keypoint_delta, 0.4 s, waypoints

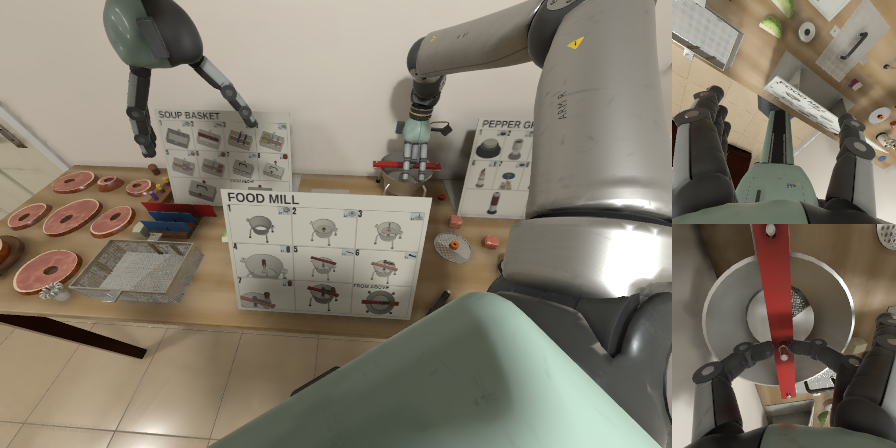R 230 434 612, -1 100 -9, -7 -9 -99, 15, tips 0 -19 129, 23 98 133, 0 13 130, -23 98 133. L -210 172 337, 0 100 0, 89 0 45, 126, tips 0 76 145, 23 -74 147, 0 -74 147, -23 -74 147. Base. Camera 567, 0 77 64, 100 0 0

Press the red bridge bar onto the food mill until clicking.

R500500500499500493500501506t500503500i500503497m500496500r500502499 B500500500
